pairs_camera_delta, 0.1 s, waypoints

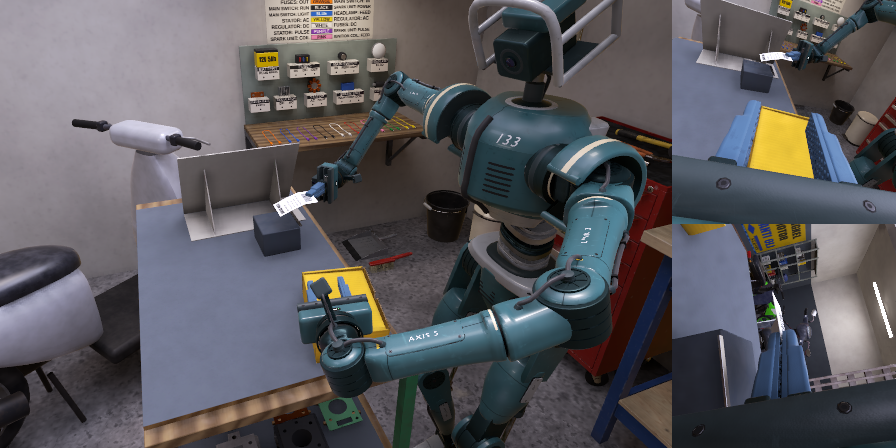R -73 -82 1347, -49 43 -76, 0 -87 -49, 0. L -17 109 823, -15 -40 90, 99 -13 11, 42. Base. Camera 1596, 1 -87 -49

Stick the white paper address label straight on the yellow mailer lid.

R: position x=+17 y=+20 z=-37 rotation rx=-0.4 ry=-0.5 rz=-0.1 grip=+1 | L: position x=+4 y=+1 z=+15 rotation rx=-10.0 ry=+1.0 rz=+0.3 grip=-42 | base forward=+0 left=+0 turn_left=+0.0
